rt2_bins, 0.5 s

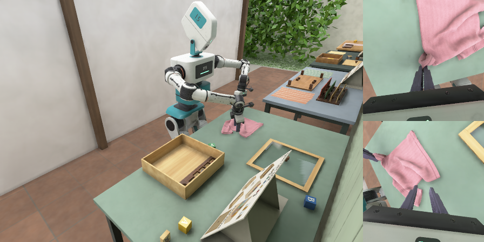R 488 -80 69, -16 39 -91, 68 -62 -38, 40. L 334 204 39, -1 -16 -99, -1 -99 16, 4. Base. Camera 1051 -1226 801, -60 64 -48, 74 67 -3

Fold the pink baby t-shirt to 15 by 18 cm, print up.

0 92 153 135 98 110 188 175 128 128 128 128 128 128 254 128 128 128
